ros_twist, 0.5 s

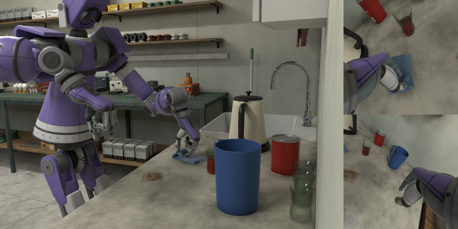R 390 -371 205, 0 0 -100, 98 20 0, 11, tips 15 28 124, 15 65 125, 7 43 74, -10 40 66. L 422 74 26, -39 -4 -92, -92 -8 39, 12, tips 14 -28 124, 15 -66 125, 6 -44 74, -10 -40 66. Camera 888 -1010 415, -42 89 -20, 91 42 -4

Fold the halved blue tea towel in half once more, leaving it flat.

right_twist: {linear: {x: 0.000, y: 0.000, z: 0.000}, angular: {x: 0.00, y: 0.00, z: 0.00}}
right_gripper: {position: 0.011}
right_thumb: {thumb_x: 0.000, thumb_y: 0.000, thumb_z: 0.000}
right_index: {index_x: 0.000, index_y: 0.000, index_z: 0.000}
right_middle: {middle_x: 0.000, middle_y: 0.000, middle_z: 0.000}
right_ring: {ring_x: 0.000, ring_y: 0.000, ring_z: 0.000}
left_twist: {linear: {x: -0.001, y: 0.001, z: 0.076}, angular: {x: -0.01, y: -0.14, z: -0.38}}
left_gripper: {position: 0.013}
left_thumb: {thumb_x: 0.003, thumb_y: 0.000, thumb_z: 0.000}
left_index: {index_x: 0.000, index_y: 0.000, index_z: 0.000}
left_middle: {middle_x: 0.000, middle_y: 0.000, middle_z: 0.000}
left_ring: {ring_x: 0.000, ring_y: 0.000, ring_z: 0.000}
